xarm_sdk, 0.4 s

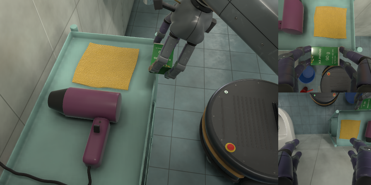R 730 -11 1101, 0 0 -100, 0 100 0, 151, tips 22 -87 176, 22 87 176, -22 87 176, -22 -87 176. L 545 240 896, 38 0 -93, -1 -100 0, 80, tips 22 52 176, 22 -48 176, -22 -48 176, -22 51 176. Camera 538 698 1356, 9 -58 -81, -99 -15 -1
right.set_servo_cartesian([730.5, -10.5, 1100.6, 180.0, -0.1, -180.0])
right.set_gripper_position(850)
right.move_thumb(22.1, -87.4, 176.0)
right.move_index(22.1, 87.2, 176.1)
right.move_middle(-22.1, 87.2, 176.1)
right.move_ring(-22.1, -87.2, 176.1)
left.set_servo_cartesian([545.4, 240.5, 895.5, -179.9, -22.2, -0.3])
left.set_gripper_position(450)
left.move_thumb(22.1, 51.6, 175.6)
left.move_index(22.1, -47.7, 176.1)
left.move_middle(-22.1, -47.8, 175.8)
left.move_ring(-22.1, 51.2, 176.2)

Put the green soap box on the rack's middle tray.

right.set_servo_cartesian([730.1, -10.4, 1100.9, 180.0, 0.0, -180.0])
left.set_servo_cartesian([484.6, 254.0, 838.4, -180.2, -23.2, -0.1])
left.set_gripper_position(366)
left.move_thumb(22.1, 44.6, 175.6)
left.move_index(22.1, -32.7, 174.1)
left.move_middle(-22.1, -33.8, 174.8)
left.move_ring(-22.1, 32.7, 174.2)
